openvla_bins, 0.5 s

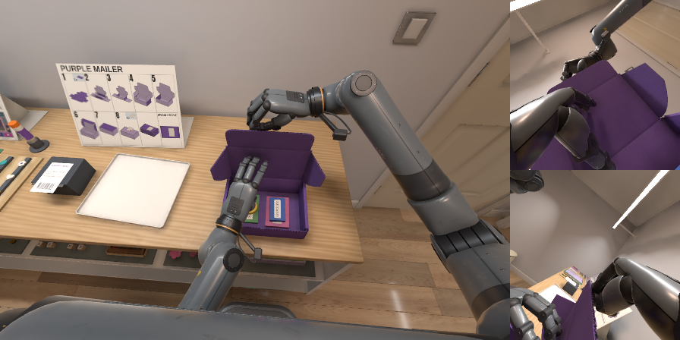R -1 -100 526, -64 44 62, -76 -39 -51, 0, tips 16 44 122, 24 51 124, 6 50 124, -13 52 121. L 6 32 615, 32 -39 87, -17 88 45, 96, tips 17 13 122, 29 -104 124, 6 -107 125, -18 -106 121. Base. Camera 1479, 0 -59 -81

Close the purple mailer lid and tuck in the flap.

128 138 123 128 128 128 0 127 128 129 128 128 128 128 128 128 128 128 128 128 128 128 128 128 128 255 128 128 128 128 128 128 128 128 128 128 127 128 128 128 128
